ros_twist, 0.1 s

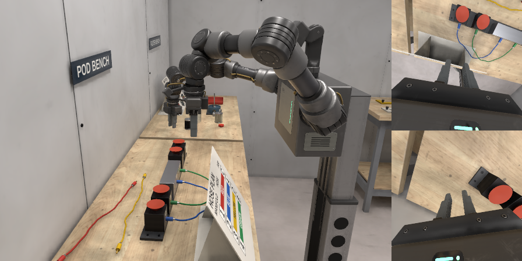R 636 -442 155, 4 -4 -100, -66 75 -6, 25. L 508 292 376, 0 0 -100, -2 -100 0, 28. Base. Camera 498 1315 733, 0 -94 -33, -100 -1 0

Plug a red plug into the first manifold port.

right_twist: {linear: {x: 0.005, y: 0.006, z: 0.003}, angular: {x: 0.00, y: 0.00, z: 0.00}}
right_gripper: {position: 0.025}
left_twist: {linear: {x: 0.000, y: 0.000, z: 0.000}, angular: {x: 0.00, y: 0.00, z: 0.00}}
left_gripper: {position: 0.028}
cmd_vel: {linear: {x: 0.000, y: 0.000}, angular: {z: 0.44}}
